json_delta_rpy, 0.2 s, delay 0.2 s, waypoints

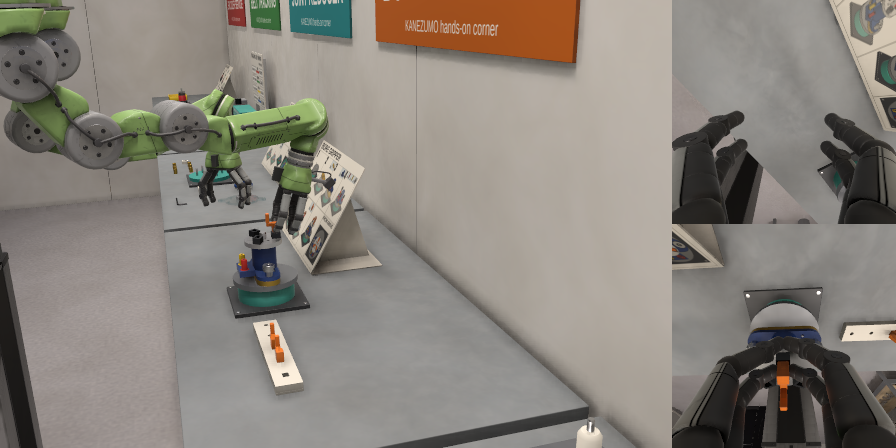R 552 9 172, -28 2 -96, -2 -100 -1, 0, tips 19 -5 145, 18 5 145, -18 11 146, -18 -14 146. L 455 339 160, 0 0 -100, 81 -58 0, 90, tips 18 53 147, 18 -53 147, -18 -52 147, -18 53 147. Base. Camera 304 -1471 645, 23 93 -30, 97 -25 -3

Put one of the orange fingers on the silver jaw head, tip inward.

{"right": {"position": {"x": 1.9, "y": -0.5, "z": -2.0}, "rotation": {"roll": 0.0, "pitch": -0.1, "yaw": -0.1}, "grip": 0.19, "thumb": {"thumb_x": 0.0, "thumb_y": -13.9, "thumb_z": 1.5}, "index": {"index_x": 0.0, "index_y": 14.2, "index_z": 1.4}, "middle": {"middle_x": 0.0, "middle_y": 9.4, "middle_z": 0.8}, "ring": {"ring_x": 0.0, "ring_y": -8.0, "ring_z": 0.9}}, "left": {"position": {"x": 0.5, "y": 0.1, "z": -0.1}, "rotation": {"roll": 0.1, "pitch": 0.2, "yaw": -0.6}, "index": {"index_x": 0.0, "index_y": 0.1, "index_z": -0.1}, "middle": {"middle_x": 0.0, "middle_y": -0.3, "middle_z": 0.0}, "ring": {"ring_x": 0.0, "ring_y": 0.5, "ring_z": 0.0}}, "base": {"forward": 0.0, "left": -0.1, "turn_left": 0.0}}
